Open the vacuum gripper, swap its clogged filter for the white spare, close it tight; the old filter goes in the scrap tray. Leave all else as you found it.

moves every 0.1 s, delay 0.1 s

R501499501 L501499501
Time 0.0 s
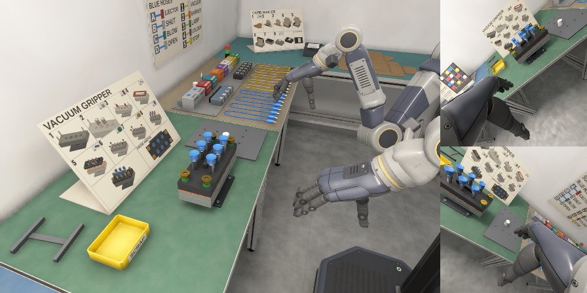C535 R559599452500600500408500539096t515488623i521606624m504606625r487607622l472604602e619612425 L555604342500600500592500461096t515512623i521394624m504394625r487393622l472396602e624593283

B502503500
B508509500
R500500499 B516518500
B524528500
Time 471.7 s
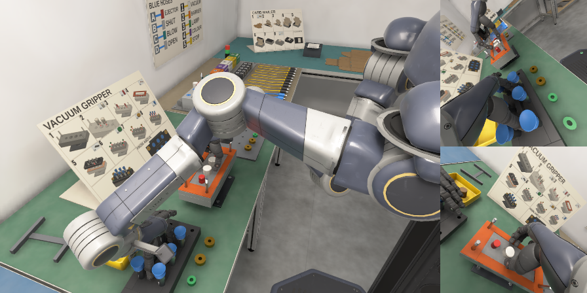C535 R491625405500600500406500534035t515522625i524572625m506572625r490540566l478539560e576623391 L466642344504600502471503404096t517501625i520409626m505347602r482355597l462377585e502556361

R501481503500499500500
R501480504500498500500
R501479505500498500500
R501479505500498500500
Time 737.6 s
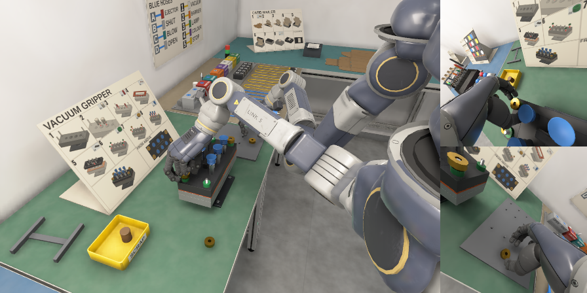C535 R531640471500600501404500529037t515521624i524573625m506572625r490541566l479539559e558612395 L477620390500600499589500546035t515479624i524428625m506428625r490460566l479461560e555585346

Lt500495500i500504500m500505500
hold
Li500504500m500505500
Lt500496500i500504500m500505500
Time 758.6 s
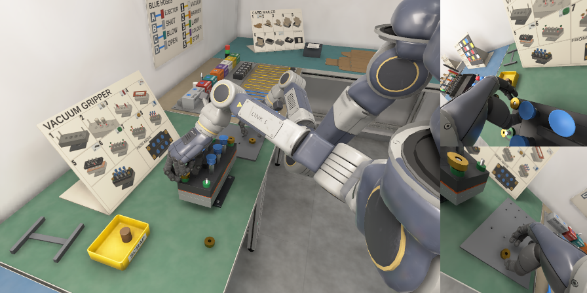C535 R531640471500600501404500529037t515521624i524573625m506572625r490541566l479539559e558612395 L477620390500600500590500543036t515479624i523428626m506428625r490460566l478461559e559583346

hold
hold
L501499499t500495500i500507499m500505500
hold
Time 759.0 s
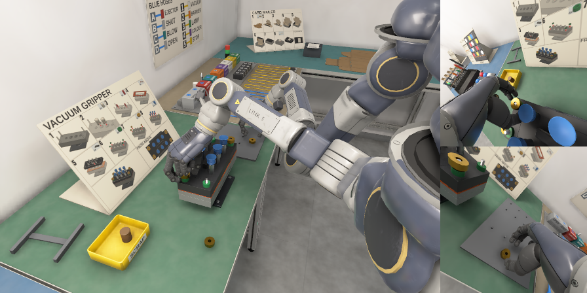C535 R531640471500600501404500529037t515521624i524573625m506572625r490541566l479539559e558612395 L477620390500600499589501546035t515479624i523428626m506428625r490460566l478461559e557582347

Li500506500m500505500
Lt500496500i500504500m500505500
Lt500496500i500499500m501505500
Lt500496500m501505500
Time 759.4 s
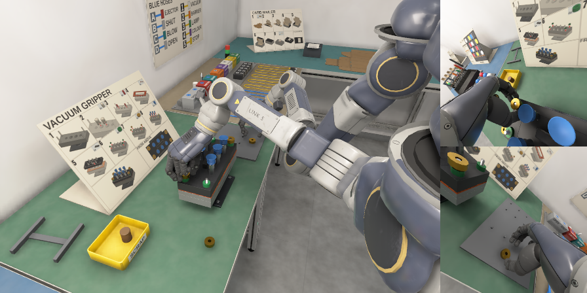C535 R531640471500600501404500529037t515521624i524573625m506572625r490541566l479539559e558612395 L477620390500600499589501546023t515473624i524434626m506435626r490460566l478461559e557582347

Lt500496500m500500499
Lt501496499i500504499m500503498
Lt501489497i499508499m499507497r500499498l501499498
Lt501485495i499510498m499510496r500500497
L500500499501505500500t501488496i499507498m500508497r500500497l501500497e504500500
L501500499501524500500t501488496i499507498r500500497l500500498
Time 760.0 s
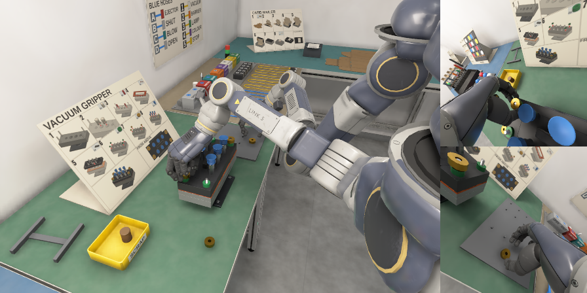C535 R531640471500600501404500529037t515521624i524573625m506572625r490541566l479539559e558612395 L477620390500600499589500546019t515470624i524435625m506437625r490460564l479460558e557582347

L501500499500542500500r500500497l500500498
L501500499500549500500t501485496i499508498m500508497r500500497l500500498
L501500500500550500500t502483495i499509498m499510497r500500497l501499498e508514486
L501500500500549500500t501482494i498510497r500499497l500499498
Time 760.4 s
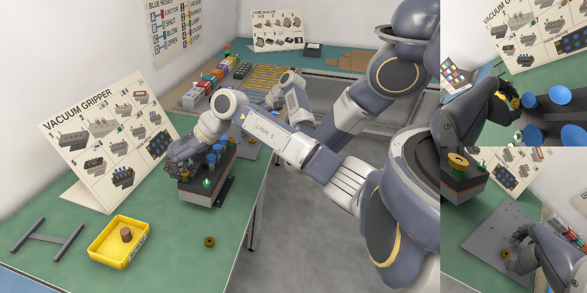C535 R531640471500600501404500529037t515521624i524573625m506572625r490541566l479539559e558612395 L477620390500600499600500494018t515470624i524436625m506437625r490460561l479460555e564589341

L501500500501549500500m500510496l500499498
L501500500501550500500r500499498l500500498
L502500500500549500500
L502500500501532500500m500509497r500499499l500499499
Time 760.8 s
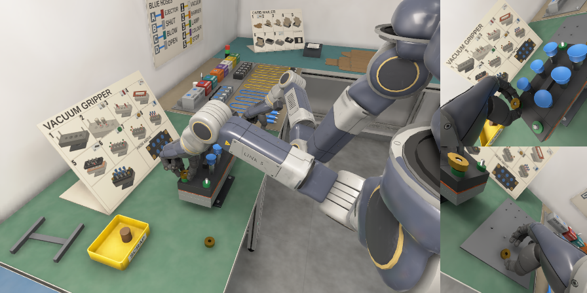C535 R531640471500600501404500529037t515521624i524573625m506572625r490541566l479539559e558612395 L477620390500600499569500427017t517470624i523436625m506438625r490459558l479459552e559593338

L502500500501512500500e493498503
L503499500t495482494m500508497r500499499l500499499
hold
Lt495485495i500507498m500506497
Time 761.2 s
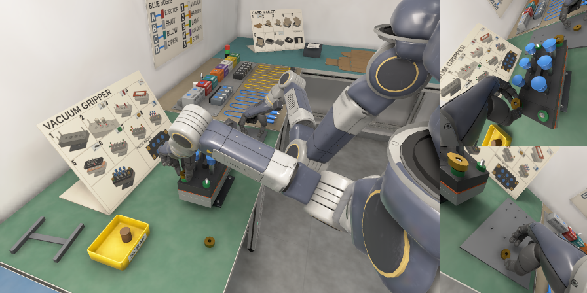C535 R531640471500600501404500529037t515521624i524573625m506572625r490541566l479539559e558612395 L477620390499600500546500411017t519470624i523436625m505439625r490458557l478458551e554594339

Lt499494498i500503499m500503499
Lt501501500i500499500m500499500r500500501l500500501
Lt501502500i499498500m500498500
Lt500503500i499496500m500497500
Lt500504500i500495500m500497500
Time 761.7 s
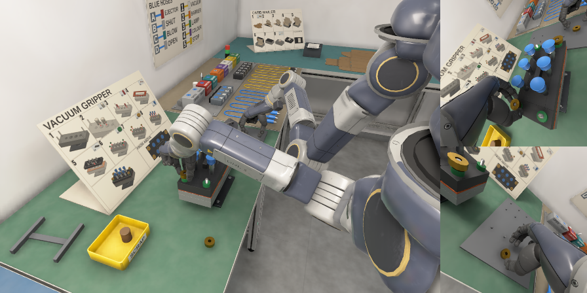C535 R531640471500600500404500529037t515521624i524573625m506572625r490541566l479539559e558612395 L477620390499600500545500411022t519472624i523435625m505436625r490458557l478458552e554594339

Lt498506500i500494500m501492500r500501502l500500501
Lt497505500i501496500r500501504l501503503
Ll500501503
Lt498501500l501503504
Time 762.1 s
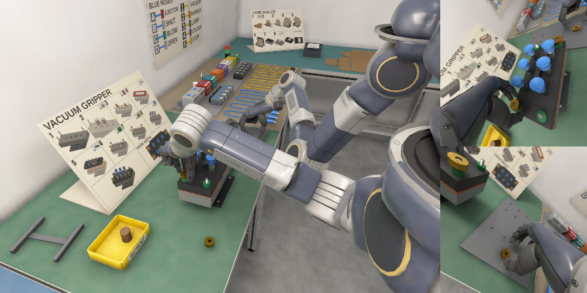C535 R531640471500600501404500529037t515521624i524573625m506572625r490541566l479539559e558612395 L478620390499600500545500411034t517478624i523428625m506428625r490459560l478460554e554594339

Li500499500r500502503l501502503
Lr500502503l501501503
Lt499500500r500501503
hold
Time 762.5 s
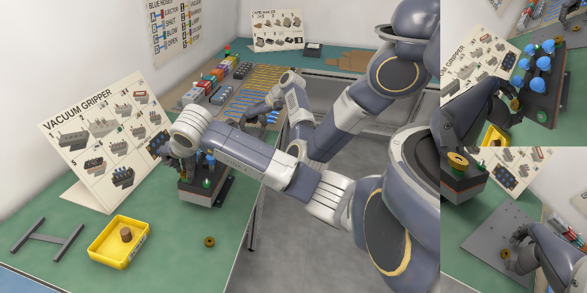C535 R531640471500600501404500529037t515521624i524573625m506572625r490541566l479539559e558612395 L477620390499600500546500411036t516479624i524427625m506428625r490461564l479462558e554594339

Lr500499501l500500501
Lr500499501
Lr500499501l500499501
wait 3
L501499498500481500500
L500500498500461500500
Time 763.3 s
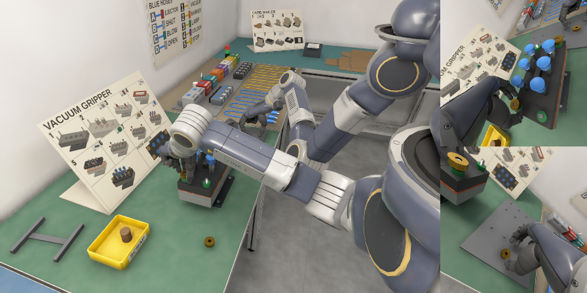C535 R531640471500600501404500529037t515521624i524573625m506572625r490541566l479539559e558612395 L477620390500600500549500413036t515479624i524427625m506428625r490460566l479461559e554594339

L501499499500455500500
L501498499500455500500e519488505
L500498499500454501500
L499499499500454501500
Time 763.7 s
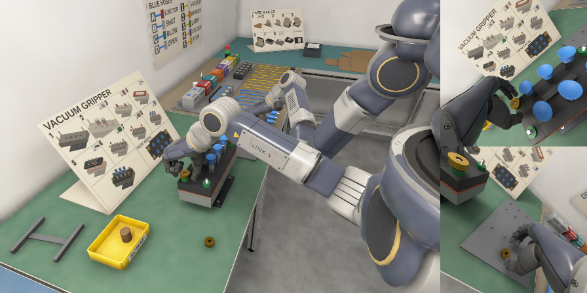C535 R531640471500600501404500529037t515521624i524573625m506572625r490541566l479539559e558612395 L478620390501600500593499463036t515479624i524427625m506428625r490460566l479461559e564591339

L499499499500454501500
L500498499500457501500
L500498499500474501500
hold
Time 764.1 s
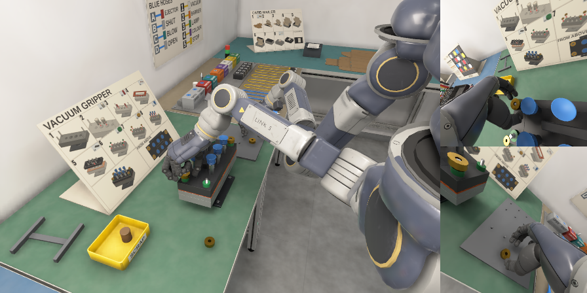C535 R531640471500600501404500529037t515521624i524573625m506572625r490541566l479539559e558612395 L477620390500600500596500526036t515479624i524427625m506428625r490460566l479461559e562585344

L501499498500499500500
hold
Lt500497500i500503500m500504500
Lt500496500i500504500m500505500
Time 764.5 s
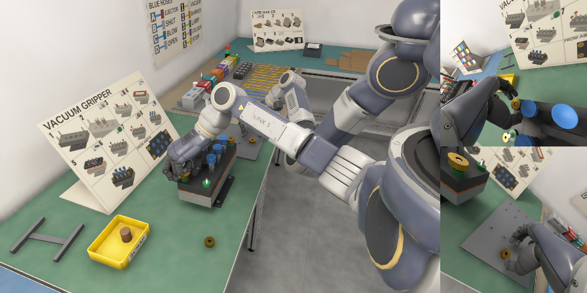C535 R531640471500600501404500529037t515521624i524573625m506572625r490541566l479539559e558612395 L477620390500600500596500529036t515478624i524427625m506428625r490460566l479461559e561584345

Lt500496500i500504500m501505500
Lt500497500i500504500m501505500
L500499499t500497500i500504500m500505500
Lt500497500i500504500m500505500
